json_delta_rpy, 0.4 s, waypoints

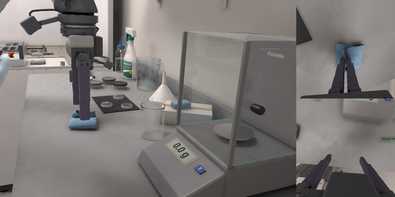R 549 -410 1065, 0 0 -100, 2 -100 0, 80. L 597 -104 936, -4 -19 -98, -18 -96 19, 5. Camera 483 -924 1243, 36 89 -30, 93 -36 4

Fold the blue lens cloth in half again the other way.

{"right": {"position": {"x": 0.7, "y": 0.9, "z": 0.5}}, "left": {"rotation": {"roll": 0.0, "pitch": 0.0, "yaw": -0.1}, "grip": 0.28}}
